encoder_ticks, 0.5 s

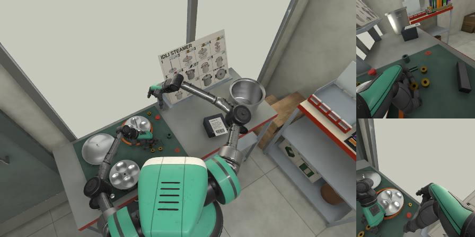R joints 104 56 -77 95 89 -69 33, 580 -180 273, -6 25 -97, 97 22 0, 59, tips 15 -4 125, 15 97 126, 6 43 72, -10 40 64, -21 39 58. L joints 72 12 -72 63 102 -74 -42, 475 -72 9, -35 -1 -94, 1 100 -1, 7, tips 18 -31 106, 18 -62 108, 7 -44 71, -10 -40 63, -21 -39 57. Torso joints 230. Base. Camera -116 91 1252, 46 -28 -84, -52 -86 0
3233,2682,1177,3129,3065,1262,2420,59,15,-4,125,15,97,126,6,43,72,-10,40,64,-21,39,58,2868,2189,1227,2770,3212,1204,1565,7,18,-31,106,18,-62,108,7,-44,71,-10,-40,63,-21,-39,57,230,0,0,2048

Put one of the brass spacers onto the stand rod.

3235,2682,1178,3129,3066,1260,2421,59,14,-4,125,15,98,126,6,43,72,-10,40,64,-21,39,59,2963,2217,1253,2842,3258,1150,1668,0,18,-32,105,19,-55,106,7,-44,66,-10,-41,59,-21,-40,54,229,0,0,2048
